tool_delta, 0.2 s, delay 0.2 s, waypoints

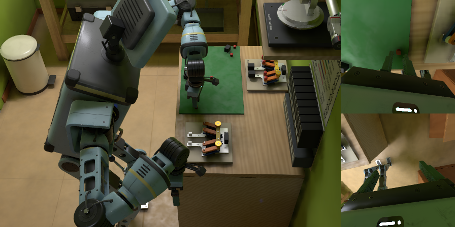R -45 1341 802, 0 100 0, -5 0 -100, 110. L 37 1515 1341, 0 100 -1, -31 0 -95, 26. Base. Camera 1563, -4 76 64, 100 5 0

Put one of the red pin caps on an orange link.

R500500501 L500501521500500499500 B500500500
